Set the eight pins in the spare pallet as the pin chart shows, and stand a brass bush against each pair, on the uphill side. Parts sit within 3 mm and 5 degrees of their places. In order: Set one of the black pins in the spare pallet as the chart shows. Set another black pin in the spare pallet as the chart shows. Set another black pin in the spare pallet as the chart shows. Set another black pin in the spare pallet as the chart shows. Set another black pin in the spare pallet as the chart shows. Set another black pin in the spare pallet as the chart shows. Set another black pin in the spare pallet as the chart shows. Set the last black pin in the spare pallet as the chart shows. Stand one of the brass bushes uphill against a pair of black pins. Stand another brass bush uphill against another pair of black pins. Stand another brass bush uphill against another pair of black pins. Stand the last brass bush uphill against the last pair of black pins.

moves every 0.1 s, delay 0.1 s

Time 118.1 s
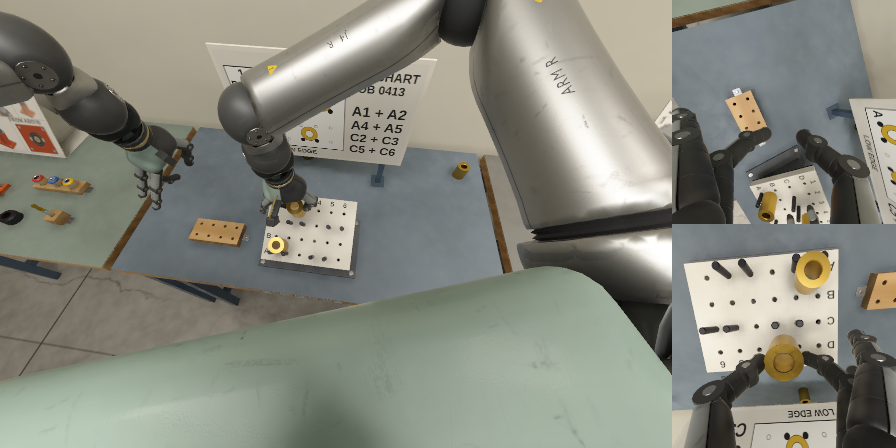C560 R473625335502598518401500513037t500472644i523578645m500526646r477581644e536520331 L407605349490593534555477580028t500523645i523401632m500478646r477397629e371522268

R500518506
R502510503
hold
hold
hold
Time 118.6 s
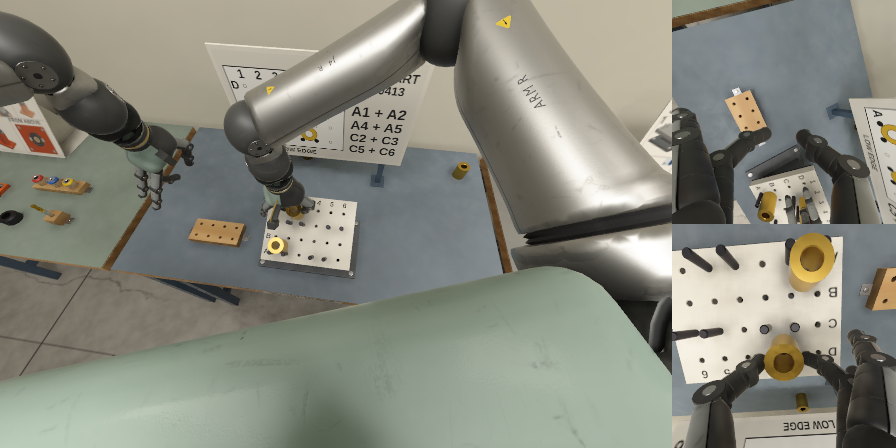C560 R472630336502598519401499512037t500472644i523578645m500526646r477581644e535524331 L407605349490593534555477580028t500523645i523401632m500478646r477397629e370522268

hold
hold
R503498499
R504498499
hold
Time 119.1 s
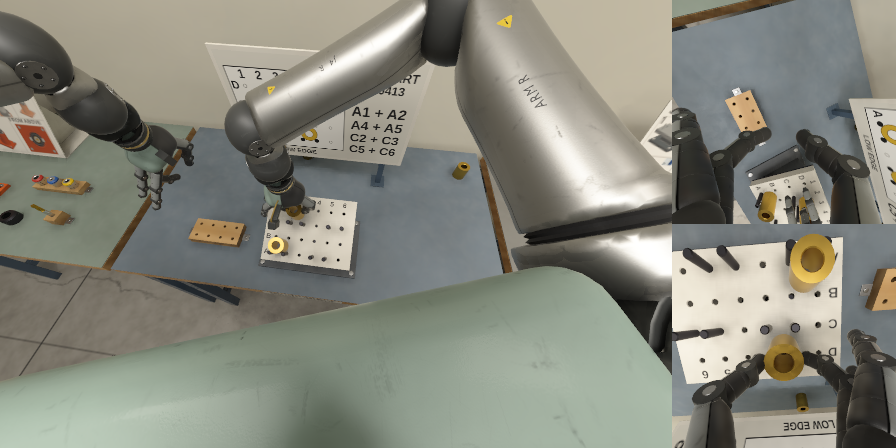C560 R473630336502598519401499512037t500472644i523578645m500526646r477581644e535524331 L407605349490593534555477580028t500523645i523401632m500478646r477397629e371522268

hold
hold
R501501497502500499500
R500503494503500499500
R500503493502500499500e490501497
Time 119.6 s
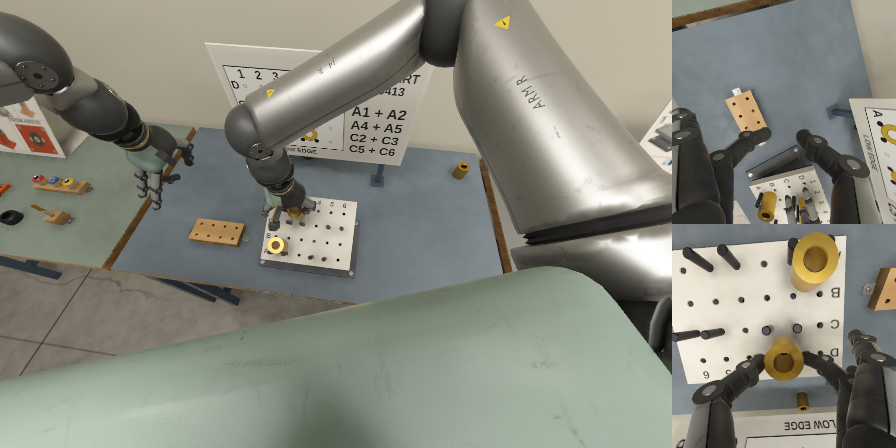C560 R473631336502598520401500512037t500472644i523578645m500526646r477581644e535524331 L407605349490593534555477580028t500523645i523401632m500478646r477397629e370522268

R501502495502501499500e493500498
R502502496e495502499
R502502497e498502500
hold
R501499499
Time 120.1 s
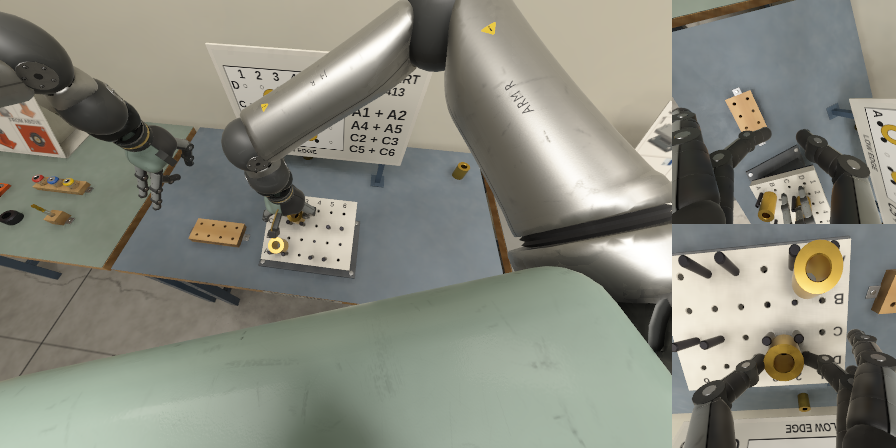C560 R473633334504597522401501513037t500472644i523578645m500526646r477581644e532525331 L407605349490593534555477580028t500523645i523401632m500478646r477397629e371522268

hold
hold
R501498499
hold
hold
hold
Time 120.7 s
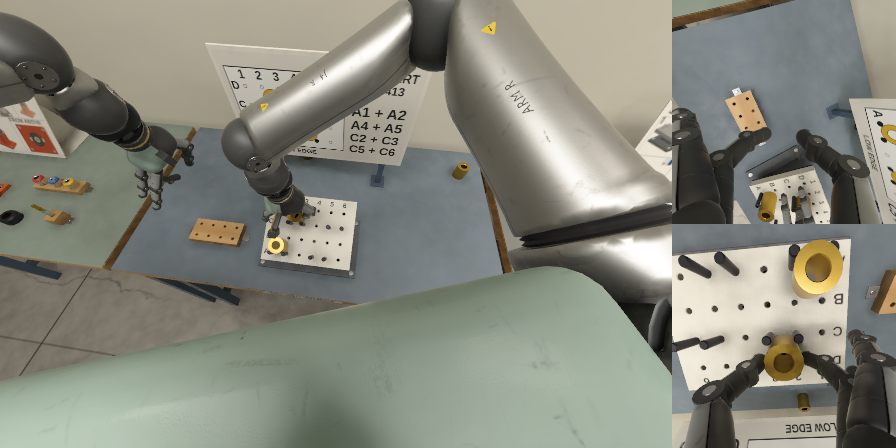C560 R473633334504597522401501513037t500472644i523578645m500526646r477581644e532525330 L407605349490593534555477580028t500523645i523401632m500478646r477397629e371522268

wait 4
R501499499t500521493m500468486r500499500
Rt500506499m500490498r500499500
Rt500499500m500500501r500501500
Rm500501500r500501500
hold
Rt500500499m500500499
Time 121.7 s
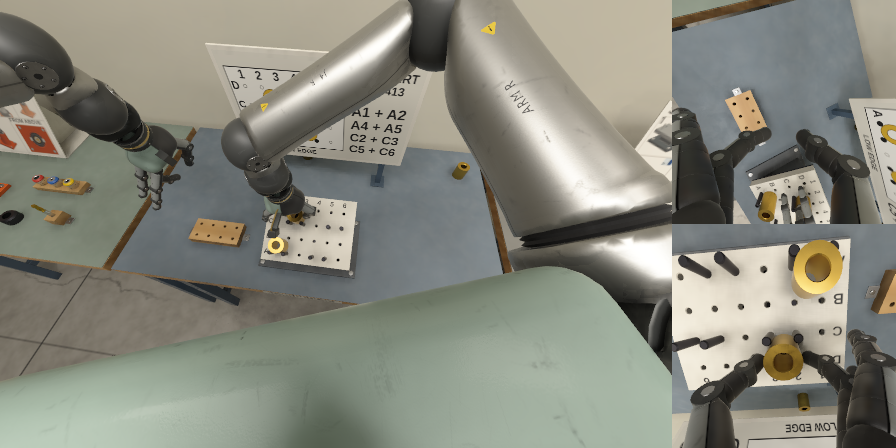C560 R473633334503597523401500513041t500469645i523578645m500528647r477581644e532525331 L407605349490593534555477580028t500523645i523401632m500478646r477397629e370522268

Rt500498500m500503500
Rt500493500i500509495m500508500r500508495
Rt500488500i500514492m500511500r500514491
Rt500487500i500517490m500512500r500516489
Rt500491500i500513491r500512491
Rt500496500i500511492r500509493
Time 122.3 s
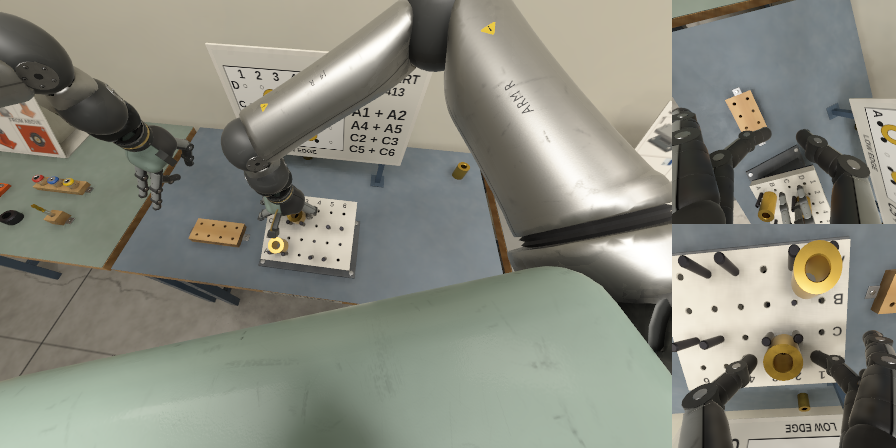C560 R473633334504597523401501513064t500458645i523592637m500540646r477595635e532525331 L407605349490593534555477580028t500523645i523401632m500478646r477397629e371522268

Ri500508494
hold
R502497498i500502498r500501499
R502487494
R505478491i500501499
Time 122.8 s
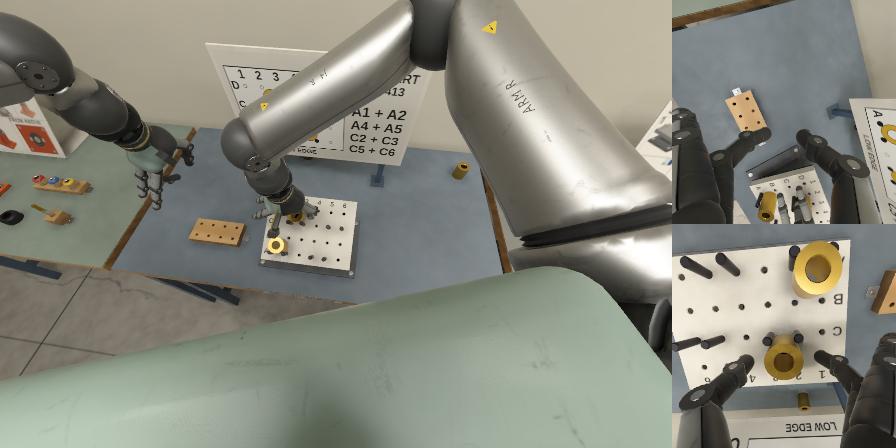C560 R473631333504597523401501513069t500456645i523600631m500543646r477602630e532524330 L407605349490593534555477580028t500523645i523401632m500478646r477397629e371522268

R521474493i500502498e520478499
R538474497i500504496e532468497
R548477500i500503497e541470497
R551480501501500500500i500504497e547479499
R551483503e550485498
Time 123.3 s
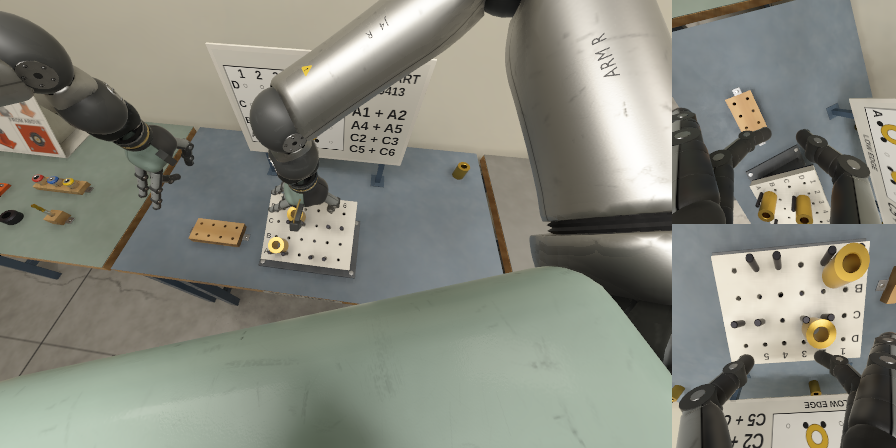C560 R489619332503597523401500513069t500456645i523600631m500543646r477602629e545512329 L407605349490593534555477580028t500523645i523401632m500478646r477397629e371522268

R552485505i500502498
R552487507
R554488510
R556490512e560499485
R555494514501500499500e557502482
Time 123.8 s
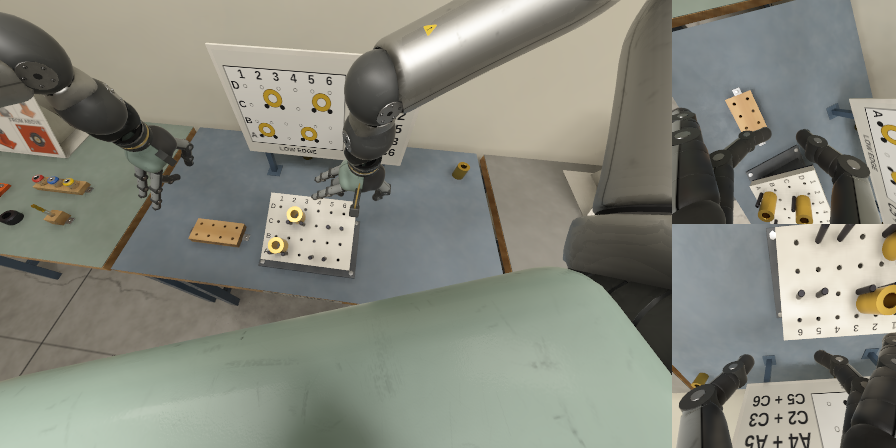C560 R518612337503597524401500513069t500456645i523603629m500543646r477602629e576507326 L406605349490593534555477580028t500523645i523401632m500478646r477397629e370522268

R553497516e554509481
R551500517e554517481
R548503520e549522481
R548506523e543522480
R547509525e536520480
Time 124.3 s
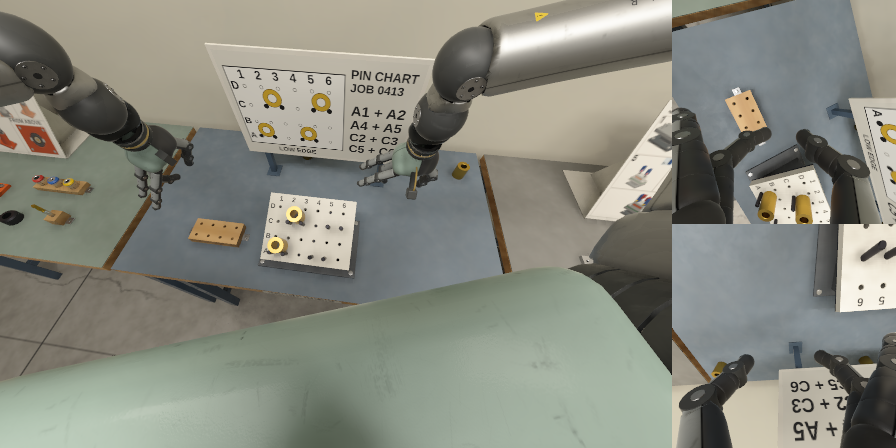C560 R548613348503597524401500513069t500456645i523603629m500543646r477602629e611516313 L406605349490593534555477580028t500523645i523401632m500478646r477397629e370522268

R545510527501500500500e529519481
R544513527e524521484
R542515527e520524488
R541517528e516527491
R541517530e512524493
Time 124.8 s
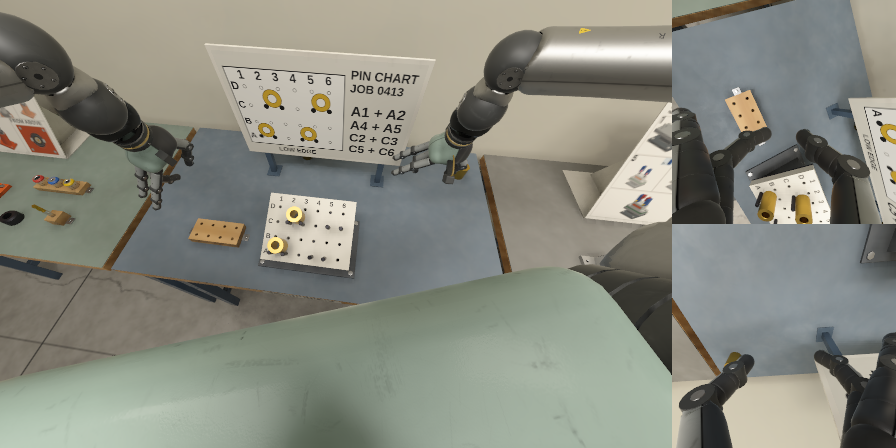C560 R572621364503597524401500513069t500456645i523603629m500543646r477602629e625528304 L406605349490593534555477580028t500523645i523401632m500478646r477397629e370522268

R540518531e508521496
R540519531e504517499
R539520530e502517501
R539519530
R539519530
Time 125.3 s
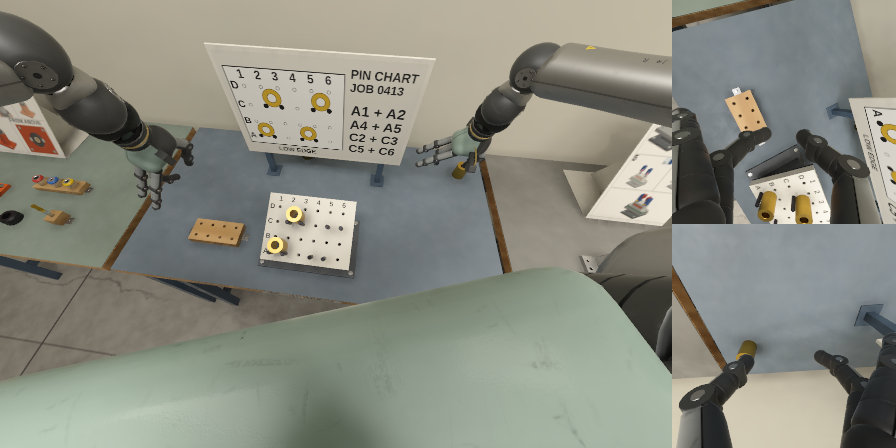C560 R594632381503597524401500513069t500456645i523603629m500543646r477602629e627538303 L406605349490593534555477580028t500523645i523401632m500478646r477397629e370522268

R538518531
R538518531502500500500
R537518531
R532520526
R525521520
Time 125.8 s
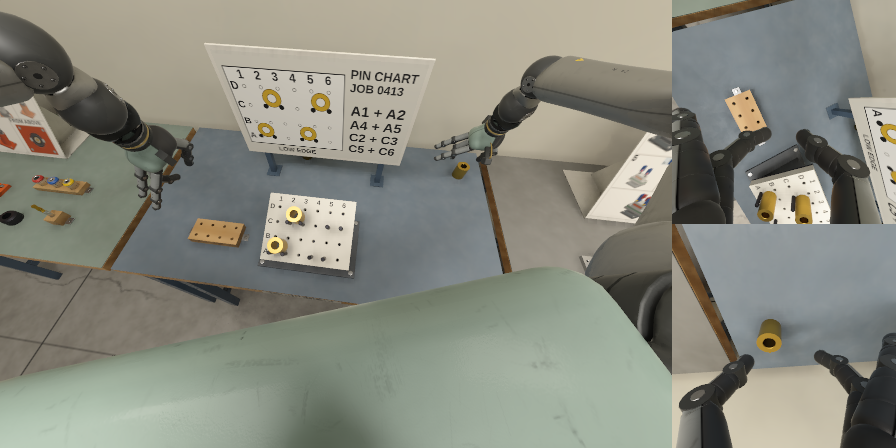C560 R613642397503597525401499513069t500456645i523603629m500543646r477602629e622542309 L406605349489593534555477580028t500523645i523401632m500478646r477397629e370522268

R515521511e485511516
R506519503
R501510499
hold
hold
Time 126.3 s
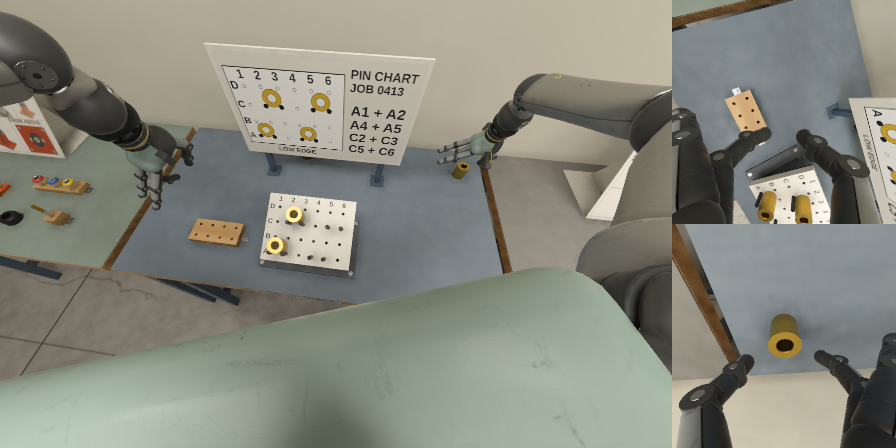C560 R619651402503597526401500512069t500456645i523603629m500543646r477602629e616547315 L406605349489593534555477580028t500523645i523401632m500478646r477397629e370522268

hold
hold
hold
R498499499
R497498499
hold
